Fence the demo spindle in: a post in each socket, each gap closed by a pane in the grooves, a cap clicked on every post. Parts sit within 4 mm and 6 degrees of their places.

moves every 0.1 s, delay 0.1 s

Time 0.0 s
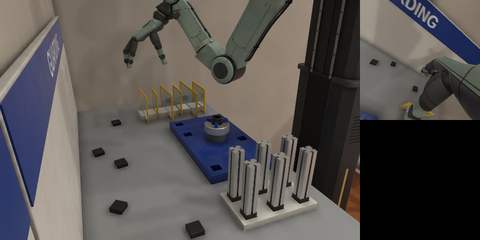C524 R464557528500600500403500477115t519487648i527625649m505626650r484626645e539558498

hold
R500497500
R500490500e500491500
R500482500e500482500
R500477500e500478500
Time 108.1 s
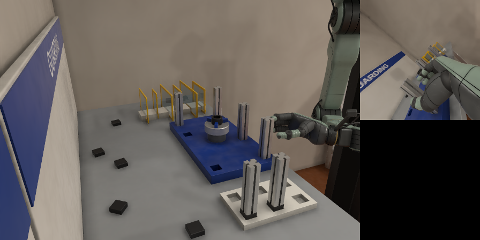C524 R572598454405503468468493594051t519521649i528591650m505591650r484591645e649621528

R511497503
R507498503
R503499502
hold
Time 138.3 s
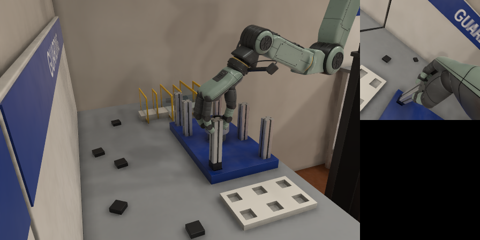C524 R522585436499600501406500466025t519533649i528576650m505577650r484571645e620552493

R502499500
R502499501t503521494i499487496
hold
hold
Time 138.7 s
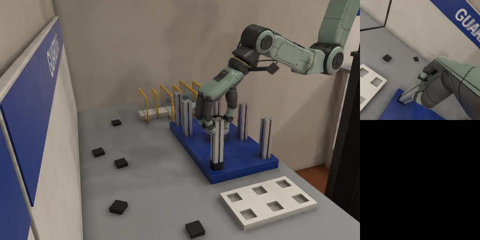C524 R523585436499600502406500466025t520533649i527577650m505577650r484571645e620552493

R500500500
R500501500
R500502500
R500503501
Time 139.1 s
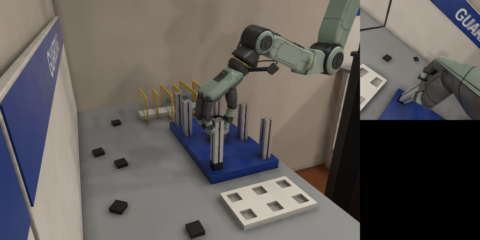C524 R523585436499600502406500466025t520533649i527577650m505577650r484571645e620552493

R501504501
R501504500
R500505500
R500505500
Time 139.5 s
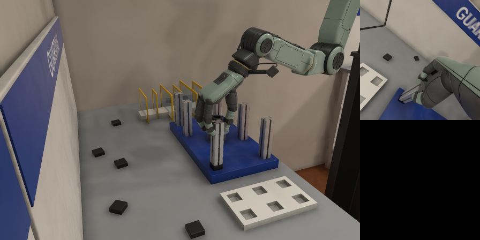C524 R523588436499600502406500466025t520533649i527577650m505577650r484571645e621552493

R500505500
R500505500
R500505500
R500504500
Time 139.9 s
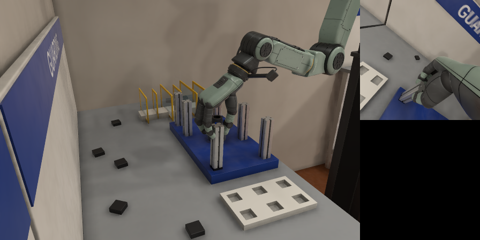C524 R523590436499600502406500466025t520533649i527577650m505577650r484571645e621552494

R500505500
R500505500
R500504500
R501504501
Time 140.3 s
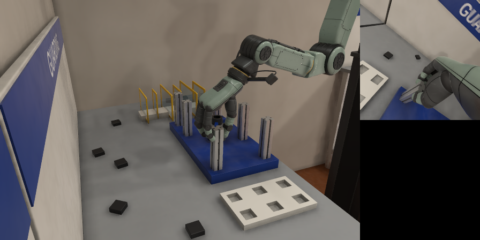C524 R522592436499600501406500466025t520533649i527577650m505577650r484571645e621552494

hold
hold
R500500500
hold
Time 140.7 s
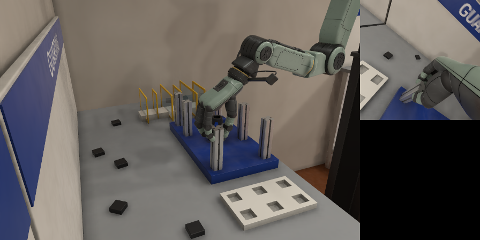C524 R523592436499600501406500466025t520533649i527577650m505577650r484571645e621552494

hold
R500500500
Rt501522494i499486496
hold
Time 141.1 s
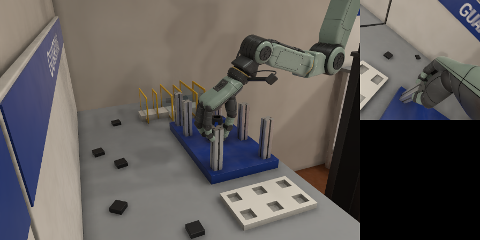C524 R522592436499600501406500466025t520533649i527577650m505577650r484571645e621552494

R500501500t501511497i500493498m500497499
Rt501500500i501500500m500499500
Rt500499500m500501500r500501500
Ri500501500
Rt500499500m500501500r500502500
Ri500501500m500501500r500502500
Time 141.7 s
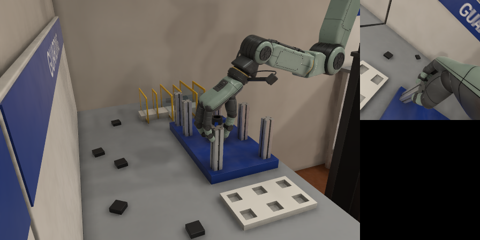C524 R523592436499600502406500466029t520531649i528579651m505579650r484572645e621552494

Rt500495500i500505500m500505500r500506500
Rt500493500i500510499m500508500r500510500
Rt500493500i500510499m500509500r500511500
Ri500506500m500505500r500511500
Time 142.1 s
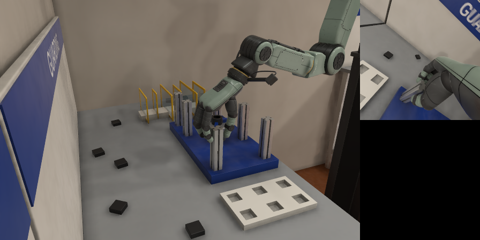C524 R523592436499600502406500466040t520526649i528585650m505585650r484579645e621552494

Rt500499500r500508500
Ri500499500
hold
hold
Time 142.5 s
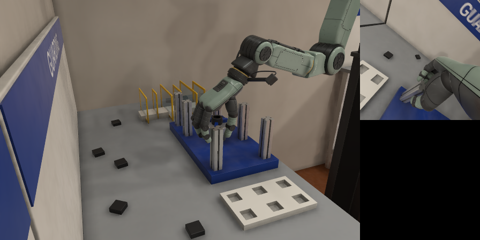C524 R523592436499600502406500466045t520524649i528588650m505588650r484589646e621552494

hold
R500496500
R500492501
R500487501499500500500
R500484500
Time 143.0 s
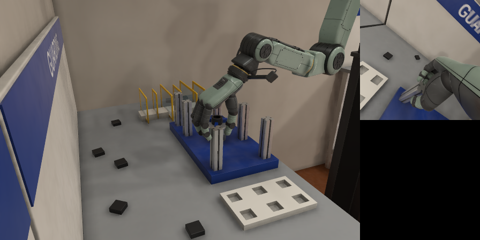C524 R523589436499600501406500466045t520524649i528588650m505588650r484589646e621552494

R500482500
R501483500500500499500
R501487500
R500491499
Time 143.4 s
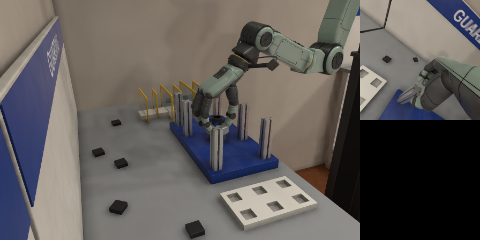C524 R523582436500600500406500466045t520524649i528588650m505588650r484589646e619552493

R500495499
R500498500499501500500
hold
R500500500500500500500
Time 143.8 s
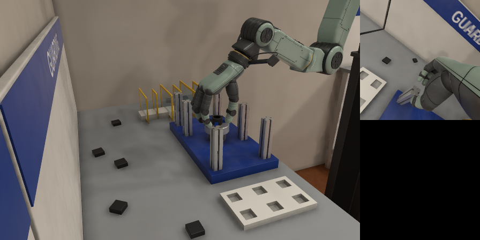C524 R523580436500600500406500467045t520524649i528588650m505588650r484589646e619552493

R499499501t500503500i500499500m500498500r500498500
R498495504t500506500i500495500m500495500r500495500
R496489509t500506500r500495500
R493485519t500506500i500496500m500495500r500495500
R489484528t499505500i500495500m500495500r500495500
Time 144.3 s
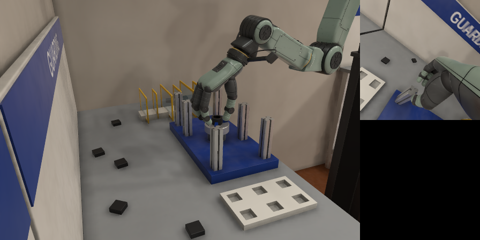C524 R521577439500600500406500467035t520529649i528584650m505584650r484585645e618551493

R488487536t499500500i500499500m500499500
R487492542t500507498i500496499m500498499r500497500
R487498544t500501500i500499500m500499500
R486500544t500505499i500498500
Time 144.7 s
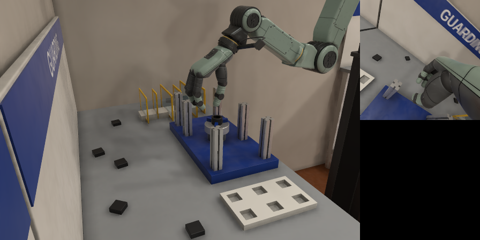C524 R516572456500600500406500467027t520534648i528580649m505580649r484580645e616551499

R485501545t501509498i500495499m500497499
R484501545t502517495i499491498m500495498
R484500545t500496501i500500501m500500501
R484500545m500502501
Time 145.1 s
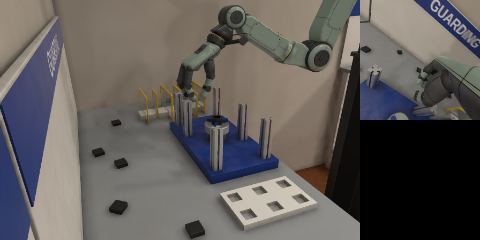C524 R509573475500600500406500467010t521546645i527574648m505576648r484580645e612551504

R484500545
R483500544i500502500
R483500544
R484500545
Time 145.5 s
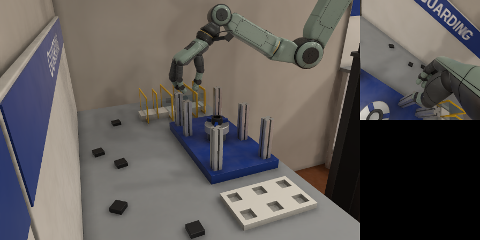C524 R502573495500600500406500467026t520534649i527578650m505579650r484580645e607549511

R485500544
R486500543
R486499544
R485498545
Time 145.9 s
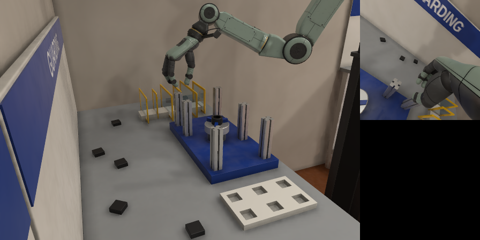C524 R495573515500600499406500467026t520534649i527579650m505579650r484580645e600545518

R486499544
R486500544
R486500544
R486500544
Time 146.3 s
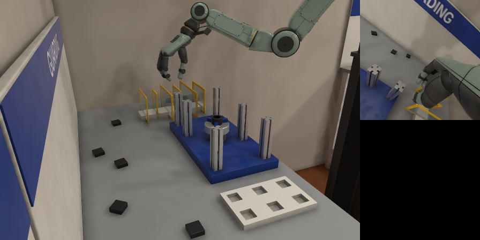C524 R489573535500600500406500467026t520534649i527579650m505579650r484580645e593540527

R486502543
R486506542
R486515538
R488525533
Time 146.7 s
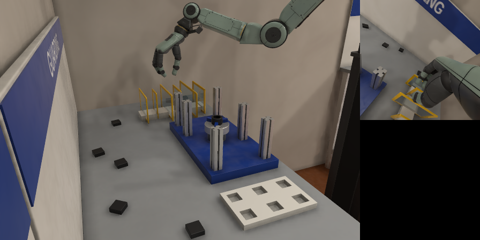C524 R483574552500600499406500467026t520534649i527579650m505579650r484580645e587534535

R492531524
R495532516
R498526508
R499518501
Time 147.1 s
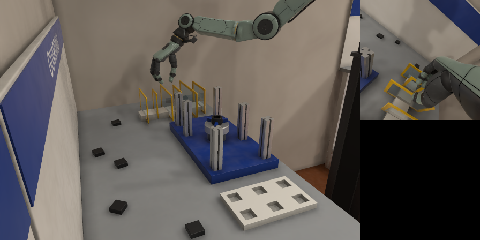C524 R479588564501600499406501467026t520534649i527579650m505579650r484579645e582527541

R500515498
R501514498
R500514499
R500514500
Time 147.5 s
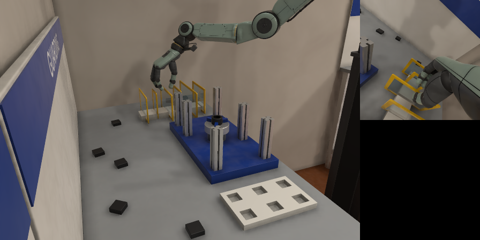C524 R479595564500600500406500467026t520534649i527579650m505579650r484579645e582527541

R500511500
R500509500
R500507499
R500505499
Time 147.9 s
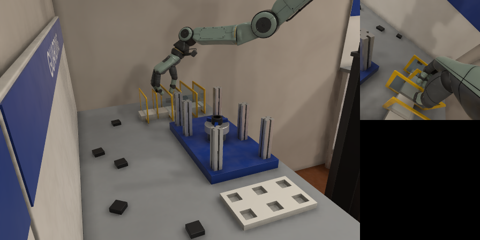C524 R479599564500600500406500467026t520534649i527579650m505579650r484579645e582527542

hold
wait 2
R500500500
Rt500503500i500498500m500499500r500498500
Rt500506500i500495500m500495500r500495500
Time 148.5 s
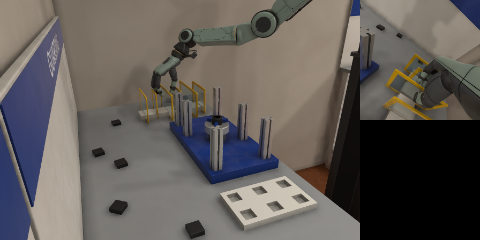C524 R479601564500600500406500467026t520534649i527578650m505579650r484579645e581526542

Rr500495500
Rt500505500i500495500m500495500r500495500
Rt500505500i500495500m500495500r500495500
Rt500505500i500495500m500495500r500495500
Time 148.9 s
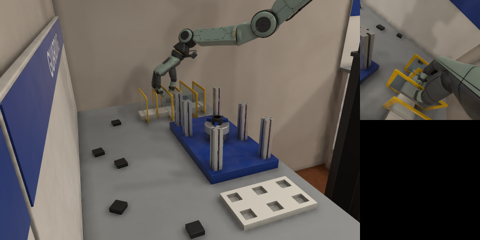C524 R479601564500600500406500467013t520541649i527572650m505573650r484573646e581526542

Rt500505500i500495500m500495500r500495500
Rt500505500i500494500m500495500r500495500
Rt500505500i500494500m500495500r500495500
Rt500505500i500494500m500495500r500494500
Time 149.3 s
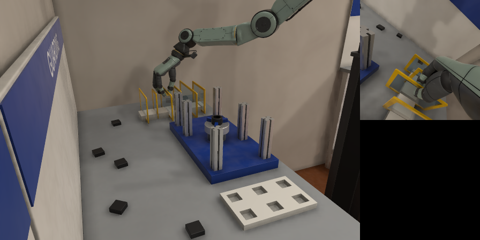C524 R479601564500600500406500467002t520546649i527566651m505567650r484567646e581526542

Rt500502499i500498499m500498500
Rt501513495i499493497m500498498r500498499
Rt502525490i499488494m501495497r501496498
Rt504533486i499483493m501493496r501495498
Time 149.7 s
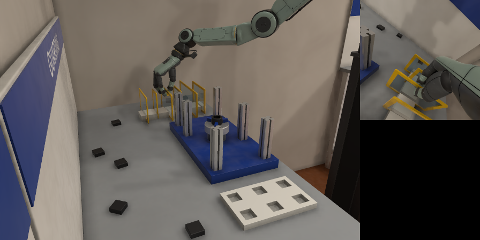C524 R479601564500600500406500467000t520547649i527565650m505565649r483565646e581526542

Rt503531486r501495498
R500499500i499483493
R500497500
R499493500
R499489499
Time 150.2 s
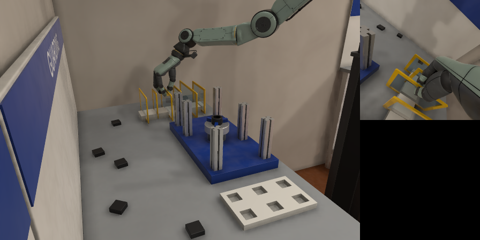C524 R479600564500600500406500467000t520548649i526565650m505565649r484564646e581527542

R500486499
R500484499
R500484500
R500485500
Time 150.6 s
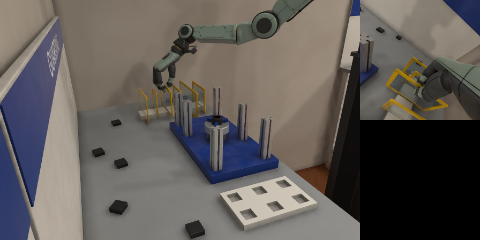C524 R478595564500600500406500467000t520548648i526565650m506565649r484564646e582527541

R500486500t503529487i500481492
R499489500
R500493499
R500496499
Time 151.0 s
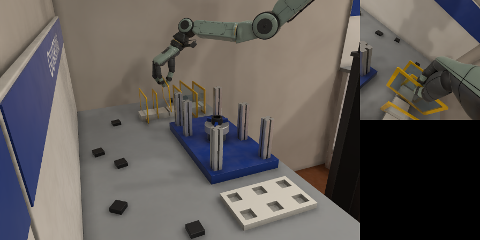C524 R478589564500600500406500467000t520548648i527566650m506565649r484563645e583528541

R500498500
hold
hold
R501493500
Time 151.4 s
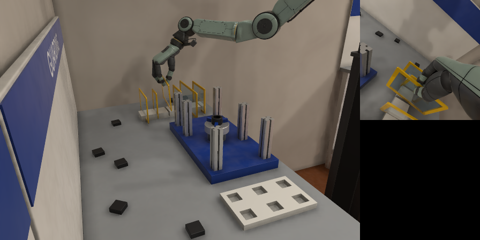C524 R478588564500600500406500467000t521548648i527566650m506565649r484563645e582528541

R501485500
R501473499
R501464499
R503459498
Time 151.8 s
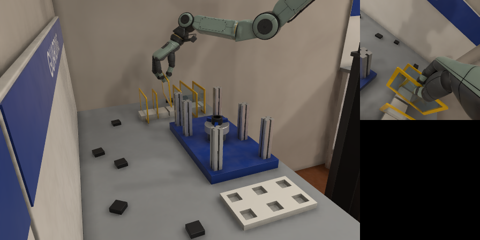C524 R479582563500600500406500467000t521548648i527566650m506565649r484563645e583528541

R508459497
R518464491499498500500
R527470485
R532474481499498500500
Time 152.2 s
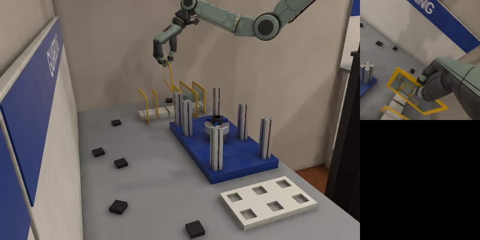C524 R484563561499600500406499466000t521548648i527566650m506565649r484563645e586532539

R534475479499497501500
R534481477499497500500
R534488475498498500500
R534495472
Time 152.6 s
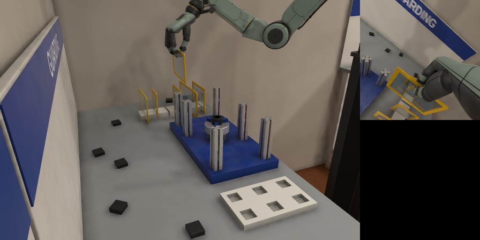C524 R499553551496600499407496463000t521548648i527566650m506565649r484563645e596540534

R534500470499498499500
R534502468
R534502467499499499500
R533501467499499500500
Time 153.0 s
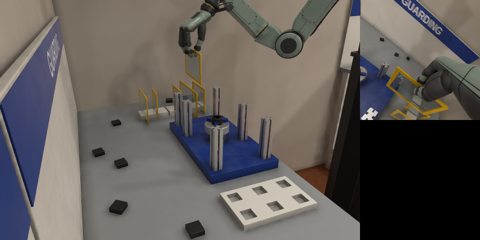C524 R514552538496600498408495461000t521548648i527566650m506565649r484563645e607548526

R532501468499498500500
R532501467
R532502467499499499500
R533502466499499499500t502528487i499480491
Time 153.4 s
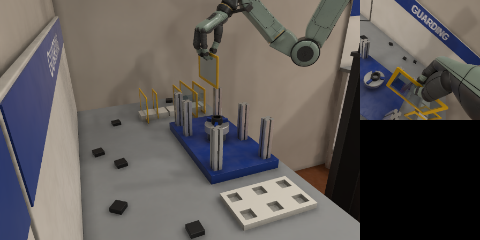C524 R526553525495600497409494460000t521548648i527565650m506565649r484563645e617552521

R533502466499498500500
R529503470
R524506477t500529487i495482492
R514510486
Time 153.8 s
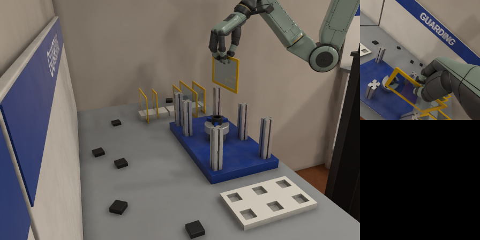C524 R541554510495600497409494458000t522547649i531564650m506564649r484563645e633556513

R505512495
R500508500
R500503501i501480491m500495498r500498499
R500500500
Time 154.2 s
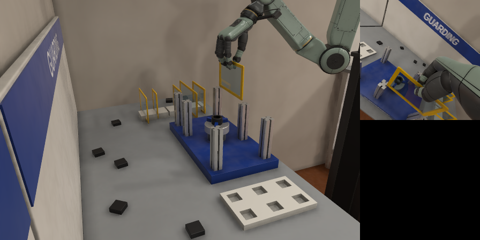C524 R544558508495600496409494458000t520548648i525565650m506564649r484562645e637556512

hold
hold
Ri496482492
R500500500
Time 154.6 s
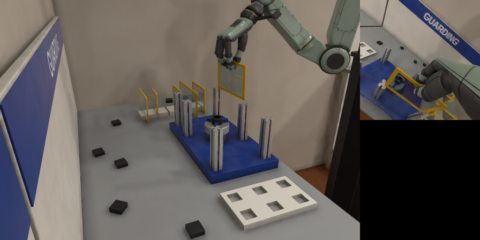C524 R544558507495600496409494458000t521548649i530564650m505565649r484564645e637556512

R500502500500501501500
R500503501501502501500
R500503500502503501500
R500502500
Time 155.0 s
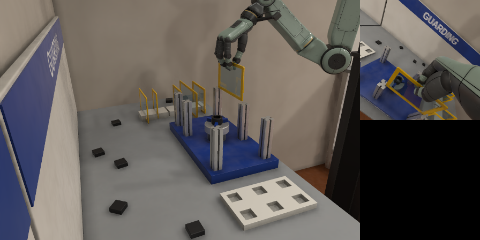C524 R544559508494600497408494460000t520548648i527565650m505565649r484563645e639557511

hold
hold
hold
hold
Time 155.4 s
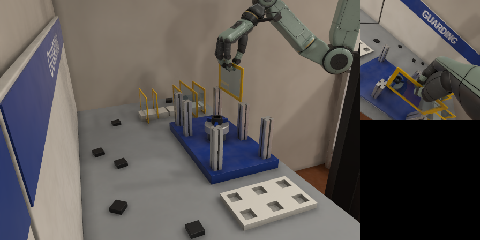C524 R544559508494600498408493461000t520548648i527565650m505565649r484563645e639557511

hold
hold
Ri499480491
hold
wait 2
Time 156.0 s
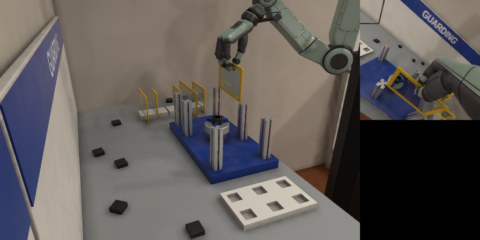C524 R544559508494600498408493461000t518548648i522565650m505564649r484562645e639557511

hold
Rt505528488i504479491
hold
hold
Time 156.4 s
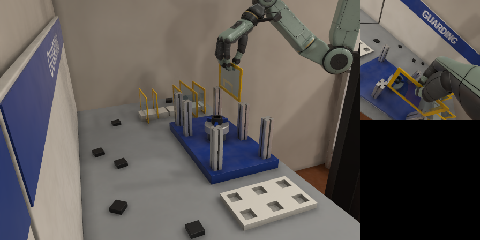C524 R544559508494600498408493461000t519548648i524565650m505564649r484562645e639557511

hold
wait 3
Rt503524490i501483492m500496498r500499500
Rt502520492i501485494m500497499
Rt502518493i501486494m500498499
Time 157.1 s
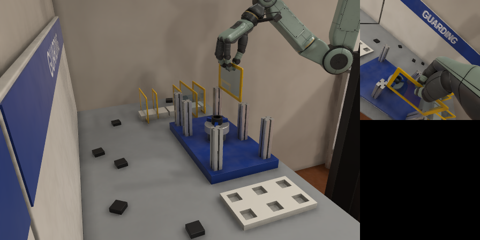C524 R544559508494600498408493461000t519548648i526565650m505565649r483563645e639557511

Rt501516494i501487495
Rt501515495i500488496m500498499
Rt501514495i500489496m500499499
hold
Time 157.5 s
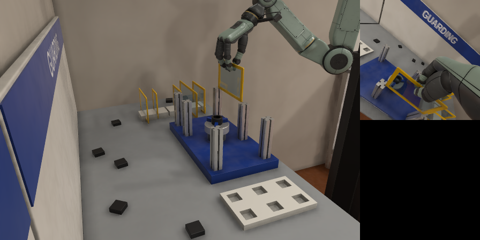C524 R544559508494600498408493461000t520547649i527565650m505565650r483563646e639557511

Rt500513496
Ri499490496
Rm500499500
Rt500513496
